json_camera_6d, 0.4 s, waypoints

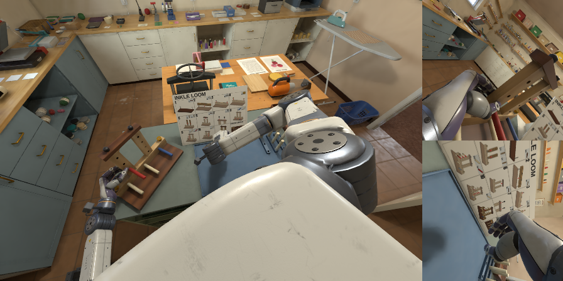R 79 20 736, 56 28 78, -29 -81 50, 25, tips 15 27 124, 21 67 125, 4 67 125, -12 68 122, -28 69 110. L -402 129 656, 49 -66 58, 87 41 -26, 16, tips 17 -32 124, 20 -63 126, 5 -63 126, -12 -63 122, -27 -59 108. Base. Camera 1611, 0 -57 -82
{"right": {"position": [0.079, 0.020, 0.736], "rotation": [-0.774, 0.509, 0.375, -0.292, -0.814, 0.502], "gripper": 0.025, "thumb": [0.015, 0.027, 0.124], "index": [0.021, 0.067, 0.125], "middle": [0.004, 0.067, 0.125], "ring": [-0.012, 0.068, 0.122], "little": [-0.028, 0.069, 0.110]}, "left": {"position": [-0.402, 0.129, 0.656], "rotation": [0.066, -0.629, -0.774, 0.872, 0.414, -0.262], "gripper": 0.016, "thumb": [0.017, -0.032, 0.124], "index": [0.020, -0.063, 0.126], "middle": [0.005, -0.063, 0.126], "ring": [-0.012, -0.063, 0.122], "little": [-0.027, -0.059, 0.108]}, "base": [0.000, 0.000, 0.000]}

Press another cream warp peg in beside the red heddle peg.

{"right": {"position": [0.184, -0.027, 0.767], "rotation": [-0.502, 0.681, 0.533, -0.574, -0.723, 0.383], "gripper": 0.025, "thumb": [0.015, 0.027, 0.124], "index": [0.021, 0.067, 0.125], "middle": [0.004, 0.067, 0.125], "ring": [-0.012, 0.068, 0.122], "little": [-0.028, 0.069, 0.110]}, "left": {"position": [-0.401, 0.133, 0.662], "rotation": [0.040, -0.625, -0.780, 0.874, 0.401, -0.277], "gripper": 0.001, "thumb": [0.018, -0.061, 0.112], "index": [0.020, -0.042, 0.118], "middle": [0.005, -0.053, 0.122], "ring": [-0.012, -0.059, 0.120], "little": [-0.027, -0.059, 0.108]}, "base": [0.000, 0.000, 0.000]}
